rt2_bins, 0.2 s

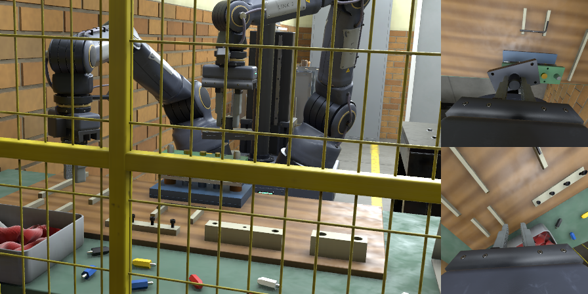R 646 -230 105, 0 0 -100, 49 87 0, 26. L 403 6 191, 0 0 -100, -1 -100 -1, 25. Base. Camera 1566 296 376, -95 -25 -20, -26 96 4

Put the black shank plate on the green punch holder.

0 128 128 128 128 128 128 195 122 100 121 128 128 90 254 128 128 128
